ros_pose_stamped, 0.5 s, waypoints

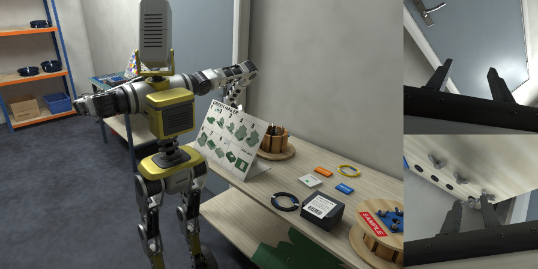R 221 -663 857, -1 -68 -73, 66 54 -52, 33. L 405 -205 1205, 50 -87 0, 71 41 57, 62. Base. Camera -1032 486 1620, 74 -49 -46, -56 -83 -2
right_pose: {position: {x: 0.2214, y: -0.6628, z: 0.8572}, orientation: {x: 0.329, y: 0.870, z: -0.347, w: 0.124}}
right_gripper: {position: 0.0327}
left_pose: {position: {x: 0.4054, y: -0.2050, z: 1.2047}, orientation: {x: 0.522, y: 0.476, z: -0.155, w: 0.691}}
left_gripper: {position: 0.0624}
base: {forward: 0.0000, left: 0.0000, turn_left: 0.000}

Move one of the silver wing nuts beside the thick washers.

right_pose: {position: {x: 0.2208, y: -0.6744, z: 0.8592}, orientation: {x: 0.163, y: 0.912, z: -0.375, w: 0.039}}
right_gripper: {position: 0.0000}
left_pose: {position: {x: 0.4059, y: -0.2042, z: 1.2040}, orientation: {x: 0.522, y: 0.476, z: -0.155, w: 0.691}}
